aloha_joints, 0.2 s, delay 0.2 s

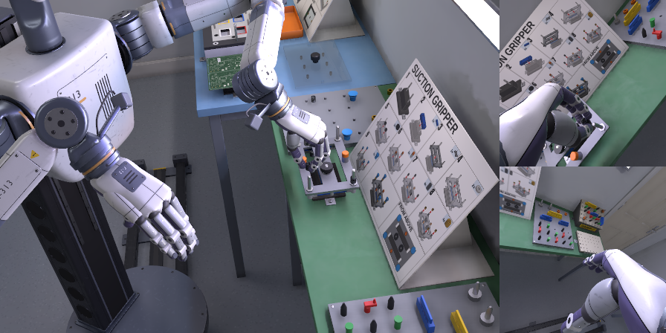R joints 89 63 -55 123 76 -99 54, 478 -263 1128, 0 0 -100, 100 0 0, 96, tips 15 -12 123, 21 106 124, 4 106 125, -13 107 122, -28 104 102. L joints 104 41 -108 116 59 -78 93, 549 151 957, -1 1 -100, -98 -22 0, 5, tips 15 -36 124, 24 -56 125, 6 -57 125, -10 -42 61, -22 -40 55. Torso joints 656. Base. Camera 934 -709 1754, -40 65 -64, 89 45 -10
[1.823, 0.721, -1.885, 2.027, 1.022, -1.356, 1.630, 0.06, 0.015, -0.036, 0.124, 0.024, -0.056, 0.125, 0.006, -0.057, 0.125, -0.010, -0.042, 0.061, -0.022, -0.040, 0.055, 1.551, 1.101, -0.954, 2.147, 1.334, -1.730, 0.936, 1.00, 0.015, -0.012, 0.123, 0.021, 0.106, 0.124, 0.004, 0.106, 0.125, -0.013, 0.107, 0.122, -0.028, 0.104, 0.102, 0.656, 0.000, 0.000, 0.000]

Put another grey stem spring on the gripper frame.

[1.797, 0.712, -1.893, 2.020, 0.993, -1.346, 1.646, 0.00, 0.015, -0.038, 0.124, 0.024, -0.055, 0.125, 0.006, -0.055, 0.124, -0.010, -0.041, 0.061, -0.021, -0.040, 0.055, 1.550, 1.102, -0.953, 2.147, 1.335, -1.728, 0.935, 1.00, 0.015, -0.012, 0.123, 0.021, 0.106, 0.124, 0.004, 0.106, 0.125, -0.013, 0.107, 0.122, -0.028, 0.104, 0.102, 0.656, 0.000, 0.000, 0.000]
